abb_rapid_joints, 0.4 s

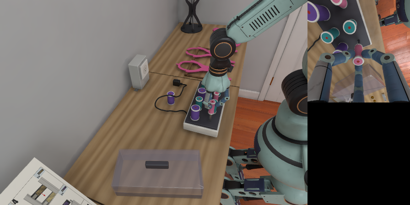R joints -11 -15 138 -3 46 -116, 243 47 162, 0 0 -100, -62 78 0, 17, tips 0 -17 146, 13 7 145, -15 8 146. Torso joints 155. Base. Camera 193 627 716, 34 -64 -69, -92 -39 -9
MoveAbsJ [-10.9,-15.4,138.4,-2.9,45.9,-115.7], vmax, fine, tool0;
g_MoveTo 17.3;
Set_thumb [0.0,-17.3,145.5];
Set_index [13.5,7.5,145.3];
Set_middle [-15.1,8.3,145.6];
Set_torso [155.0];
Set_base [0.0,0.0,0.0];

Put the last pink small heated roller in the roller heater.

MoveAbsJ [-10.7,-13.3,140.5,-3.1,41.8,-115.7], vmax, fine, tool0;
g_MoveTo 2.5;
Set_thumb [0.0,-3.2,139.1];
Set_index [-3.2,-0.8,135.5];
Set_middle [2.2,-4.4,134.6];
Set_base [0.0,0.1,0.0];
